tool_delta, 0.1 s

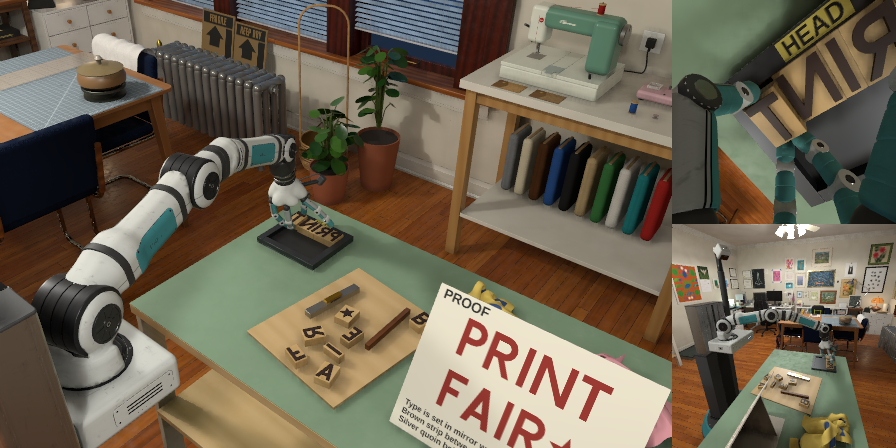R -110 1012 1520, 10 98 14, -62 18 -77, 36, tips 0 -47 147, 111 -36 129, 7 14 148, -8 14 148, -111 -36 129. Base. Camera 1044, 1 56 83, 100 -1 0

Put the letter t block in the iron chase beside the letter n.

R499497507500500500485t500525492i500500500m498484493r501484493l500500500 B500500500
